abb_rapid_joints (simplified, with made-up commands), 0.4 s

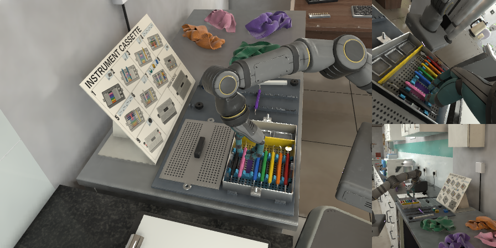R joints -12 54 63 55 -28 105 -129, 402 306 74, 25 5 -97, -95 -15 -25, 10, tips 13 28 104, 18 51 105, 4 51 105. Torso joints 480. Base. Camera 189 779 642, 48 -57 -67, -82 -56 -11
MoveAbsJ [-11.6,54.3,62.5,55.0,-28.5,105.5,-128.5], v10, fine, tool0;
g_MoveTo 9.8;
Set_thumb [12.8,28.3,104.4];
Set_index [17.8,50.6,105.2];
Set_middle [3.6,50.8,105.2];
Set_torso [479.9];
Set_base [0.0,0.0,0.0];

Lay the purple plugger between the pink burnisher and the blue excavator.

MoveAbsJ [-2.6,46.7,61.9,65.0,-23.5,96.3,-113.0], v100, fine, tool0;
g_MoveTo 10.0;
Set_thumb [12.9,28.0,104.5];
Set_index [17.8,49.9,105.2];
Set_middle [3.6,50.0,105.2];
Set_base [0.1,0.0,0.0];
